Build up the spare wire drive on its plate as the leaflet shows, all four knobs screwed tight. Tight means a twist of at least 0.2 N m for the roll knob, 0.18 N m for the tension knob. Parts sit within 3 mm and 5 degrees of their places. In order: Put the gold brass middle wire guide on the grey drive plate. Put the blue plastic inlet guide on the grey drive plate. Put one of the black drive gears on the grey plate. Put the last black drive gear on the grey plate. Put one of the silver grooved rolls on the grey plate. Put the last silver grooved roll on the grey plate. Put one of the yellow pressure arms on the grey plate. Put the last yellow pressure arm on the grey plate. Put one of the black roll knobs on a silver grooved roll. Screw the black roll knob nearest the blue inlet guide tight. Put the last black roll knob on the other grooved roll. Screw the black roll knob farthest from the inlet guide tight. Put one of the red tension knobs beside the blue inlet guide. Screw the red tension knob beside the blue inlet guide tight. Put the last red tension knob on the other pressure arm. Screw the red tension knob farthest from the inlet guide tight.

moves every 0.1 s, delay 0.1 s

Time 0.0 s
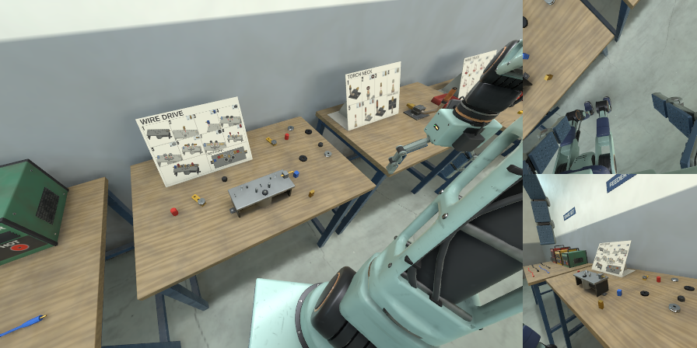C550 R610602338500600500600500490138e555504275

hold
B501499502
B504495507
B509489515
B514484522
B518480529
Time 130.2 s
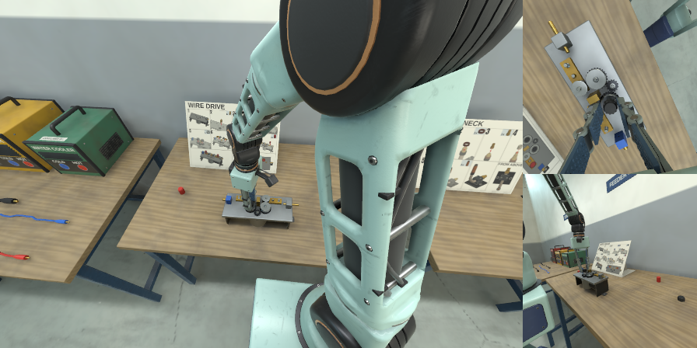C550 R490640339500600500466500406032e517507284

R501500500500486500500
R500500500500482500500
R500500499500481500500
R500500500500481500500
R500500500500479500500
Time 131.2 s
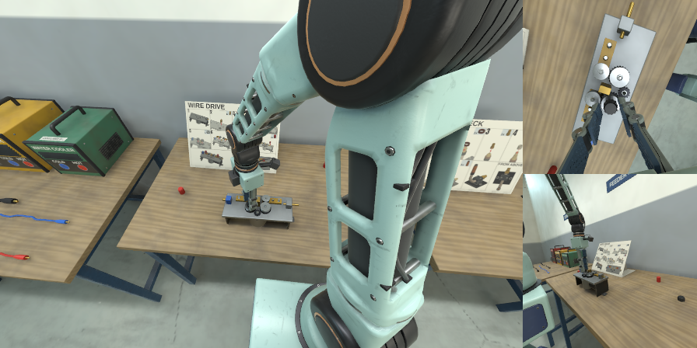C550 R490640339500600501556501417032e520507286

R500500500500449500488
R500500500500470500500
R500500500500495500500
R499500501500523500500
R499500501500544500500
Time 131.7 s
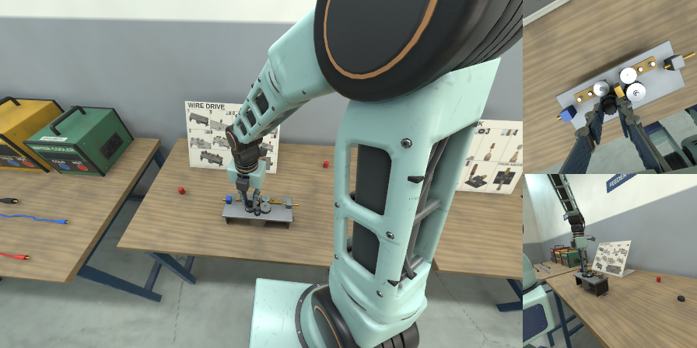C550 R490640339500600501596500470025e523507287

R499500501500553500494
R499500501500555500500
R499500501500554500500
R499500501501554500500
R499500501501555500500
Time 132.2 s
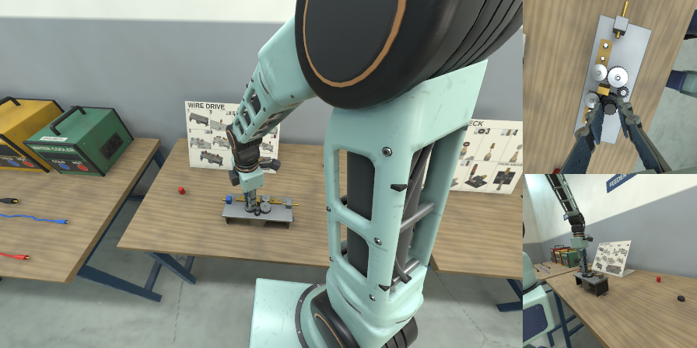C550 R490640339500600500534500406025e519507285

R499500501500550500510
R499500501500532500507
R500500501501512500500
hold
hold
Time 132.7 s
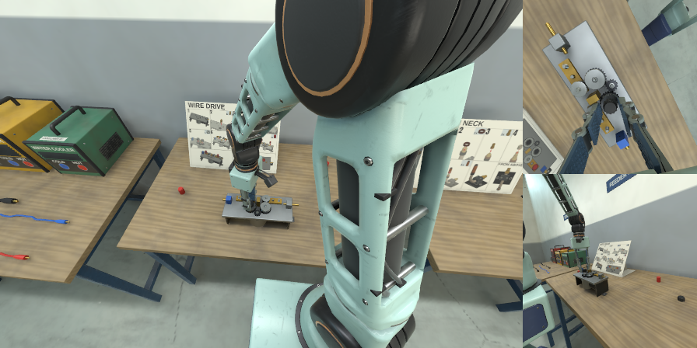C550 R490640339500600500465500406032e516507284

R500500500500501500500
R500500500500497500500
R500500500500477500500
R500500500500456500500
R500500500500447500500
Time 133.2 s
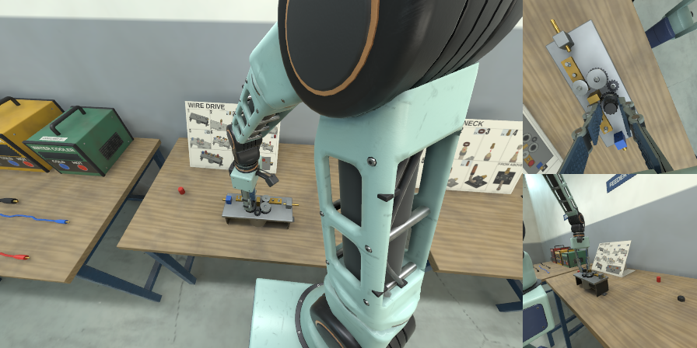C550 R490640339500600501479501402032e517507284

R500500500500445500500
R500500500500445500500
R499500500499446500500
R500500500500445500500
R500500500500449500500
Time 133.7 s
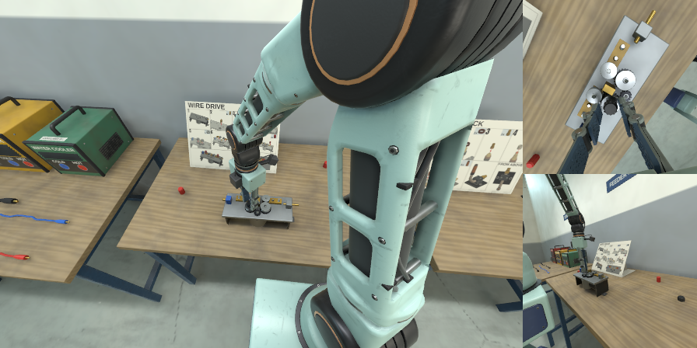C550 R490640339500600500572500431032e521507286

R500499500500469500500
R500500500
hold
hold
R500500500500501500488
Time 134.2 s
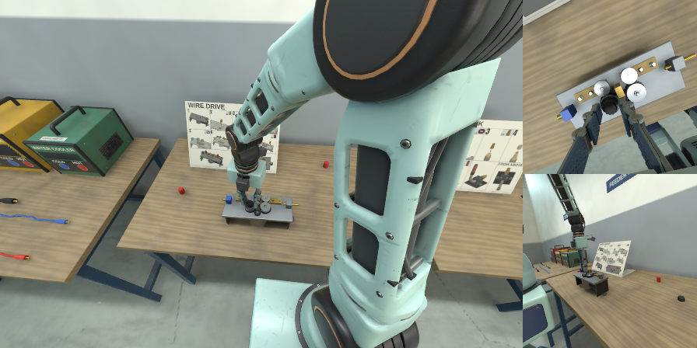C550 R490640339500600501596500474032e523507287

R500500500500505500500
R500500500500524500500
R499500500500544500500
R499500500500552500500
R499500500500552500494
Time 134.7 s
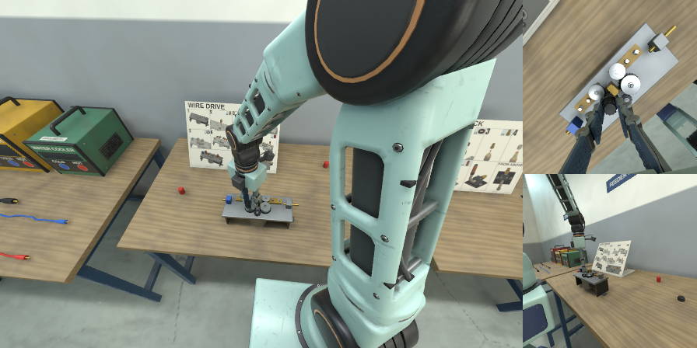C550 R490640339500600500575500434025e521507286

R499500501500539500500
R499500501500524500500
R499500501500519500500
R499500501500518500500
R499500501500518500500
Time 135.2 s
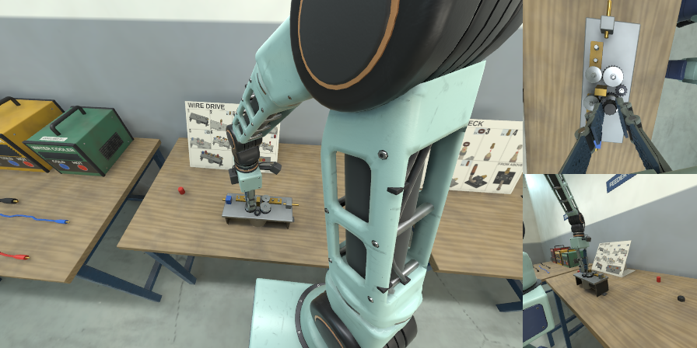C550 R490640339500600500525500403025e519507285

R499500501500520500500
R499500501500533500500
R499500501501543500510
R499500501501531500507
R500500500500509500500
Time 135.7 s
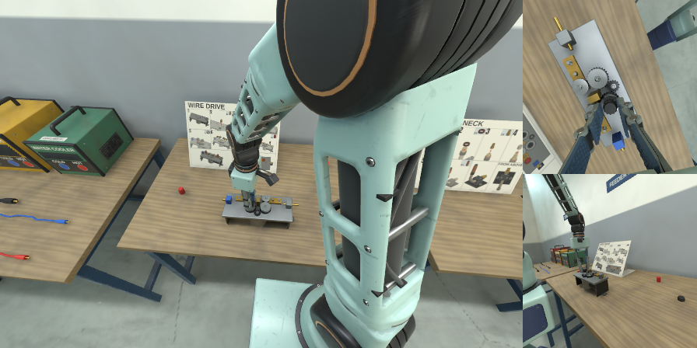C550 R490640339500600501469501405032e516507284

R501500500500480500500
R500500500500456500500
R500500500500446500500
R500500500500445500500
R500500500499446500500
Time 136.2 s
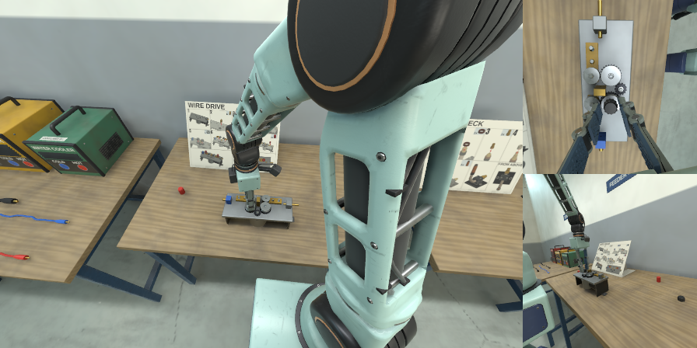C550 R490640339500600501529501404032e518507284

R500500500499445500500
R500500500500445500500
R500500500500449501488
R500500500500469501500
R500500500500495500500
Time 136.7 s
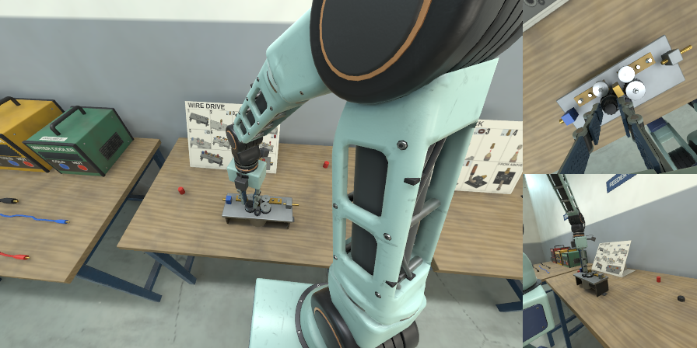C550 R490640339499600500595501470026e522507287

R499500500500522500500
R499500500500544500500
R499500500500553500494
R499500500500554500500
R499500501500553500500
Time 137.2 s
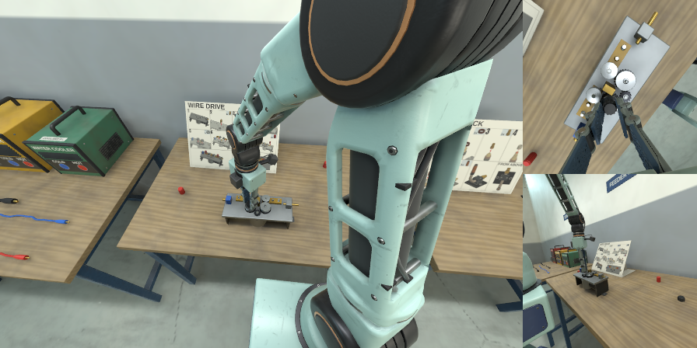C550 R490640339500600500560500420025e520507286

R499500501500554500500e496500498
R499500501500553500500
R499500501500551500510
R500500500500500500508
hold
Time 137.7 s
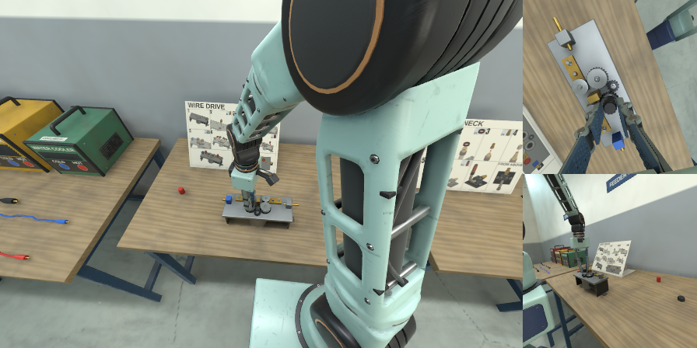C550 R490640339500600500475500403030e517507284

hold
hold
hold
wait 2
R500500500500496500500
R500500500500477500500
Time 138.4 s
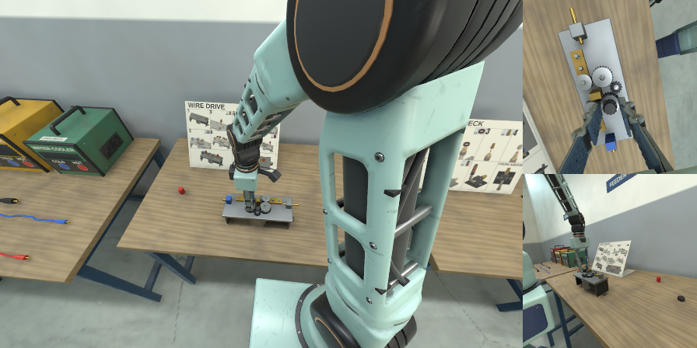C550 R490640339500600500493500400033e518507284

R500500500500456500500
R500500500500446500500
R500500500500450501467
R500500500500469501500
R500500500500493500500
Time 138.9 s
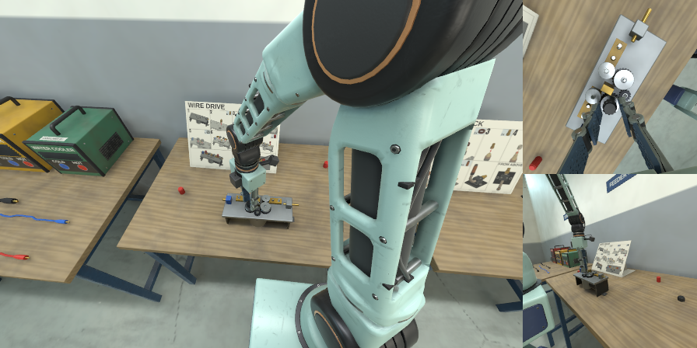C550 R490640339499600500566501425030e521507286

R499500500500510499500
R500500500500520500500
R500500500499523500500
R500500500499521500500
R500500500500519500500
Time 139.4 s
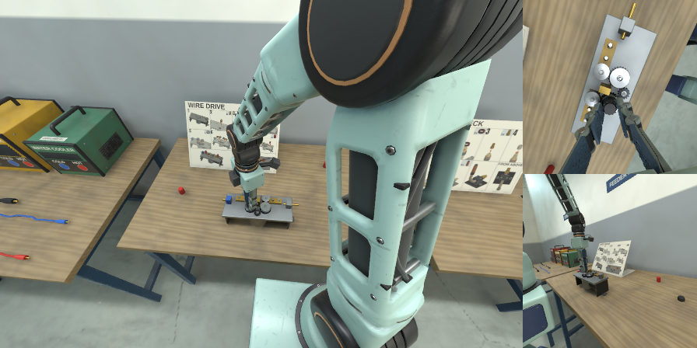C550 R490640339500600499546500411025e520507286

R500500500501516500500
R500500500500509500500
hold
R500500500
hold
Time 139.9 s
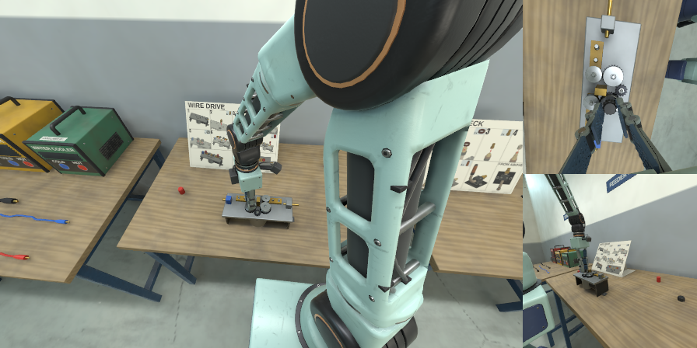C550 R490640339499600500529500404025e519507285

hold
R500500500500500500510
R500500500500500500508
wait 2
R500500500500490500500
R500500500500472500500
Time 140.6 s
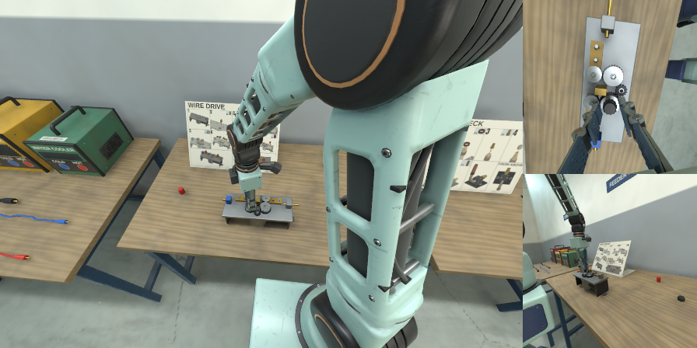C550 R490640339500600500529500404033e519507285

R500500500500460500500
R500500500500456500500
R500500500500456500500
R500500500500456500500
R500500500500467501487
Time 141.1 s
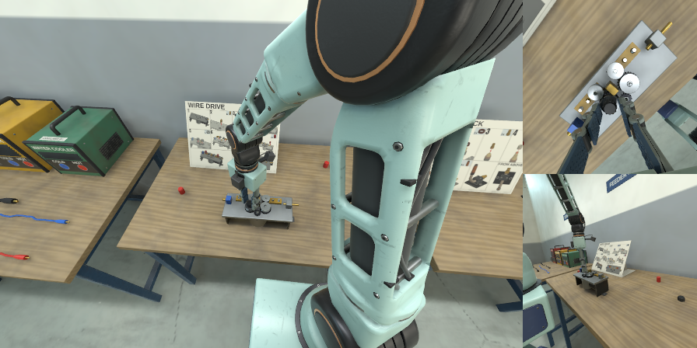C550 R490640339500600500584500445033e522507287

R500500500500486501500
R500500500500510500500
R499500500500535499500
R500500500500550499500
R500500500500554500500
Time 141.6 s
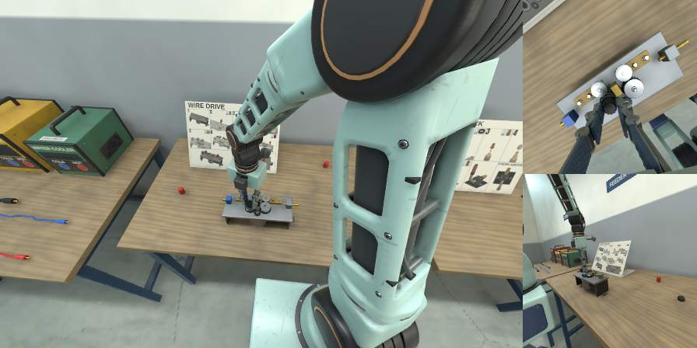C550 R490640339500600500587500451025e522507287

R500500500500546500500
R500500500500531500500
R500500500500522500500
R500500500500519500500
R501500500500518500500
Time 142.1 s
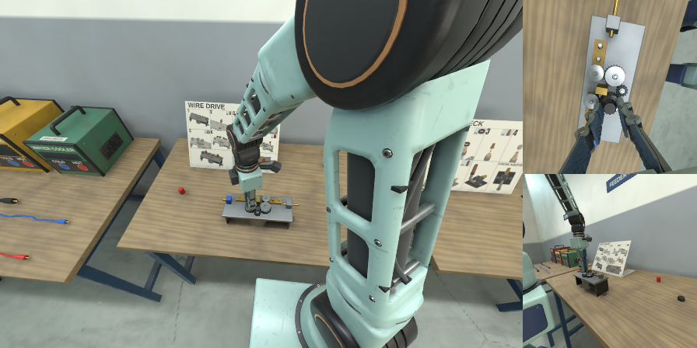C550 R490640339499600500531500405025e519507285

R500500500500517500500
R500500500500526499500
R500500500500541499500
R500500500500491500510
R500500500500470501507
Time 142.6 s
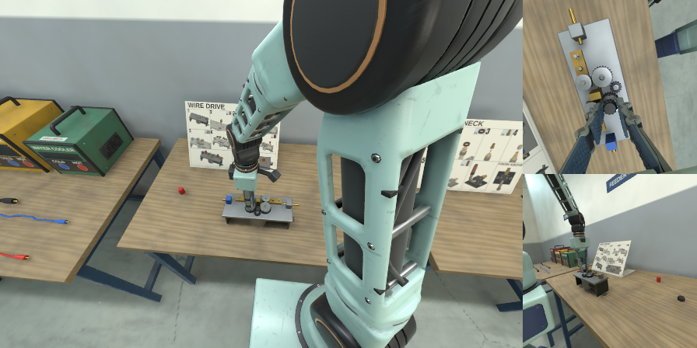C550 R490640339500600500482500402026e517507284

hold
hold
hold
hold
R500500500500496500500
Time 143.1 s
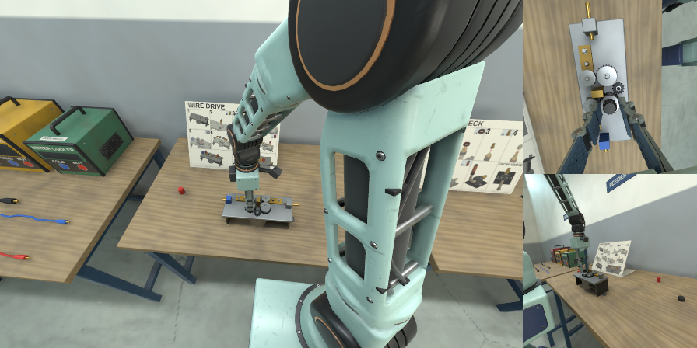C550 R490640339499600500508500400033e518507285

R500500500500477500500
R500500500500456500500
R500500500500447500500
R500500500500450501467
R500500500500470501500
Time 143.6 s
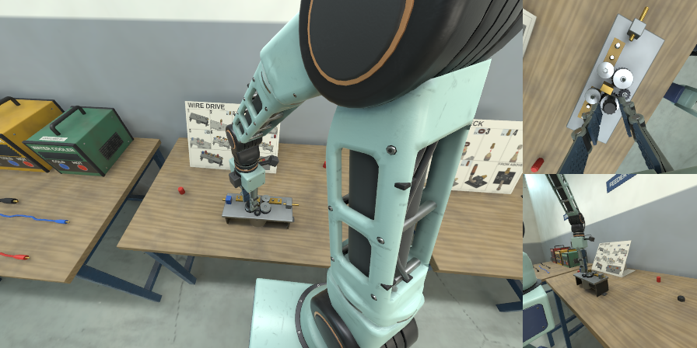C550 R490640339500600500567500425033e520507286

R500500500500492500500
R500500500500510500500
R500500500500520500500
R500500500500523500500
R500500500500521500500
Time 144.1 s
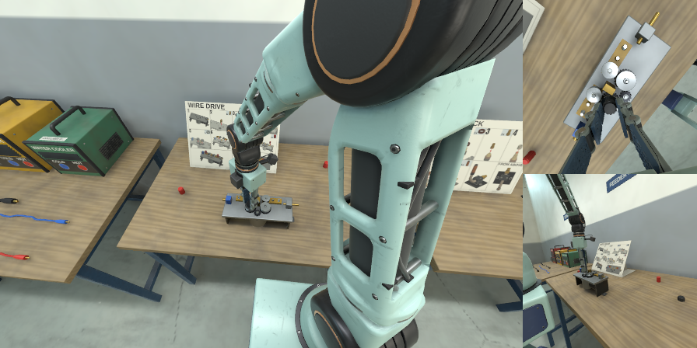C550 R490640339499600500565500424025e521507286

R500500500500519500500
R500500500500516499500
R500500500500510499500
hold
hold
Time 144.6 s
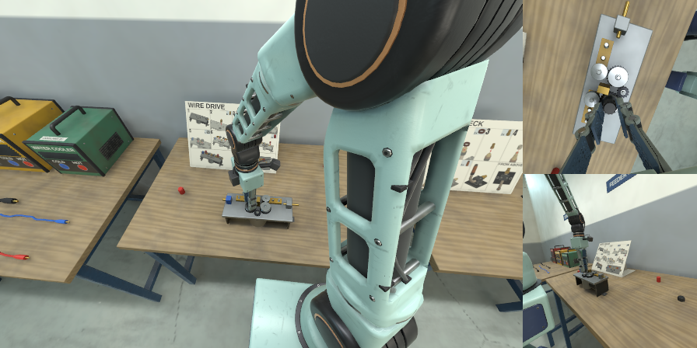C550 R490640339500600500544500410025e520507285

hold
hold
R500500500500501500511
hold
hold
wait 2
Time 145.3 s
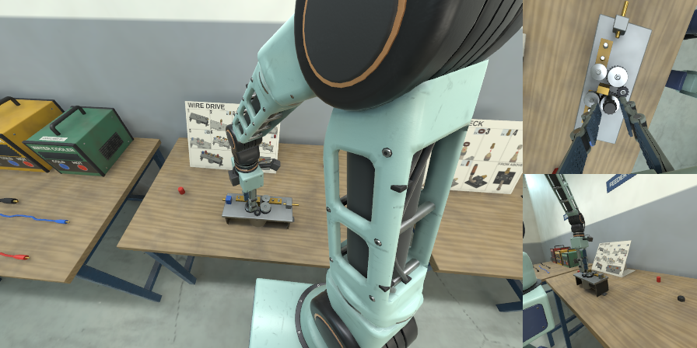C550 R490640339500600500543500410036e519507285

R500499500
R502493501500499500500
R505484502500498500500
R517481505500492500500
R536484510500483500500
R551490514499477500508
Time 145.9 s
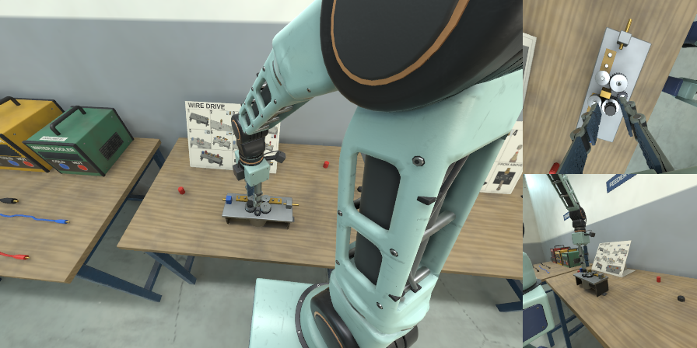C550 R495634340500600500551500414036e523505282

R557496516499474500500
R558500517500473500500
R559502517500472500500
R559502517500472499500
R560502518500472499500
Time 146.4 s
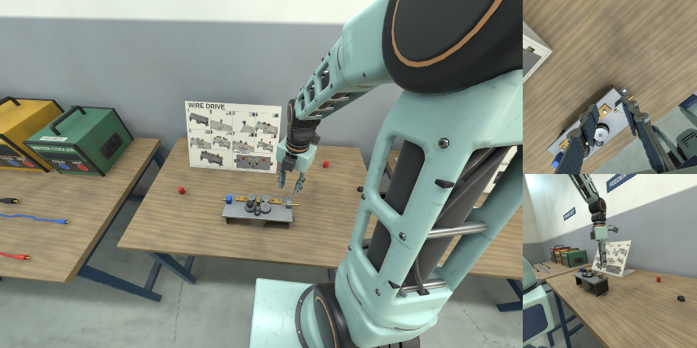C550 R527632349499600499586500450044e532505283

R559502517500472499500
R559503517501472499500
R559503517501473500500
R559502517500473500500
R560502518500472499500
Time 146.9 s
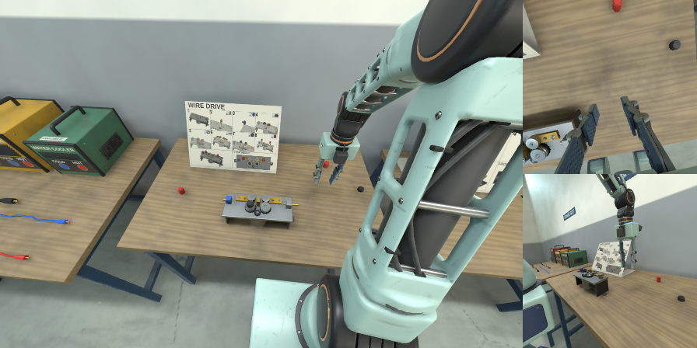C550 R561633359499600500600501500044e543508292

R559502518501472499500
R559503517501472499500
R560504517501472499500
R558511517501473500500
R551522516501476500500
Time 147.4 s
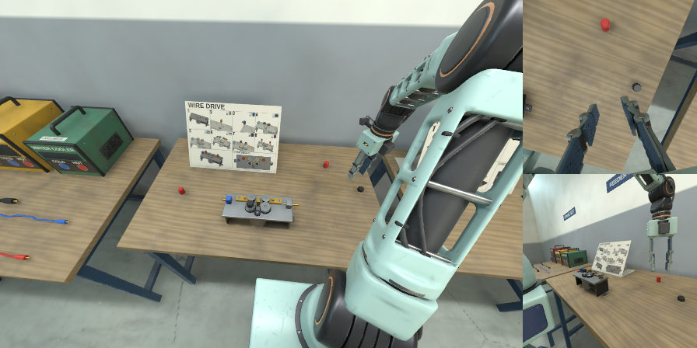C550 R593635368500600500586500550044e560517301

R542536512501481499500
R526548508501488499500
R511546504501494499500
R503536502
R499523500
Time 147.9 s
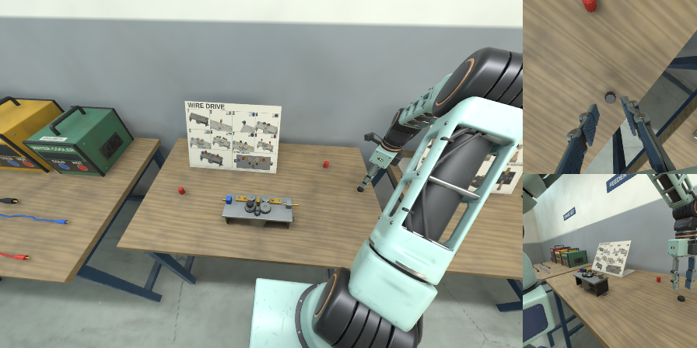C550 R610656373500600500571501571044e576532311

hold
R499501500
hold
hold
R500507501
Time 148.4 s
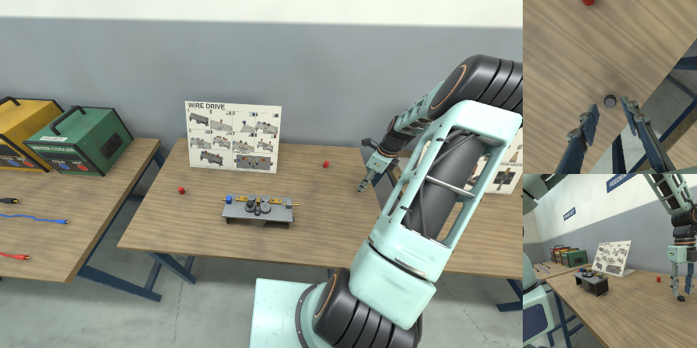C550 R609660373500600500571500571044e577535313

R500514502
R500517502
R499515501
R499509500
R500503500
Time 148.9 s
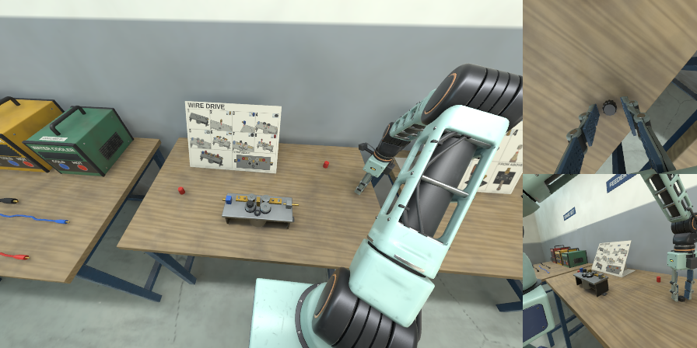C550 R609667374500600500571500571044e578538316

hold
R500500500500499500460
R500500500500499500460
R500500500500500500460
hold
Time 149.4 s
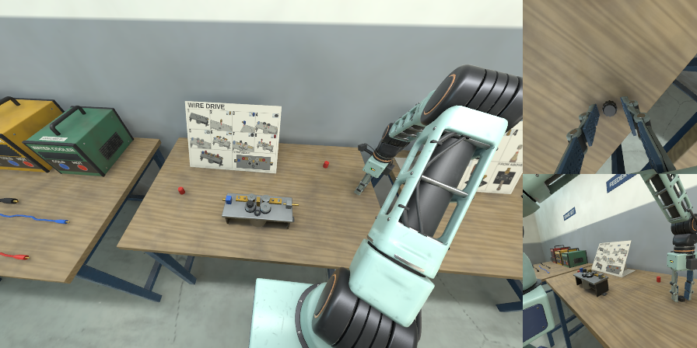C550 R609667374500600500570500571044e578539316

hold
R500500500500500500462
hold
hold
hold
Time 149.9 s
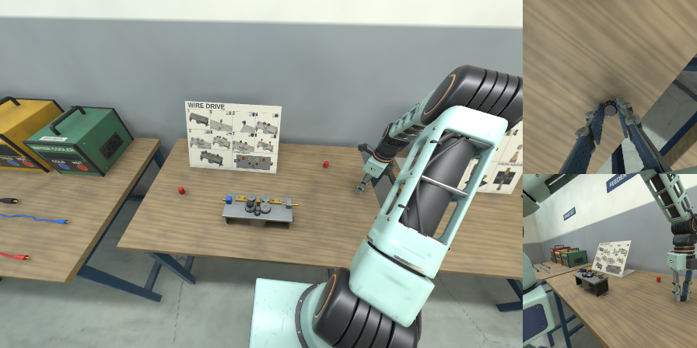C550 R609667374500600500570500571025e578539316

hold
R500490500
R500478500
R497464499
R494453498500499500500
R484449495499496500500
